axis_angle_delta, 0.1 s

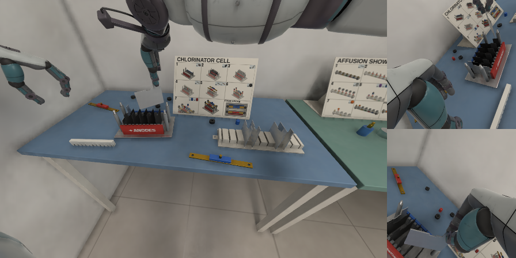R 653 340 240, 7 8 -99, 78 61 10, 0, tips 21 51 152, 25 65 155, 9 56 79. L 470 661 206, 0 0 -100, -97 26 0, 50, tips 22 -23 153, 30 -93 154, 6 -93 154. Camera 258 31 414, 71 28 -65, 37 -93 0

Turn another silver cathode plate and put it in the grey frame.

right position: -0.1 2.4 0.0; rotation: 0.12 0.01 0.99 9.6; thumb: 0.6 3.0 -1.4; index: 0.6 -3.2 -1.6; middle: 0.0 0.0 0.0
left position: 0.0 0.0 0.0; gripper: 5.0; thumb: 0.0 0.0 0.0; index: 0.0 0.1 0.0; middle: 0.0 0.0 0.0
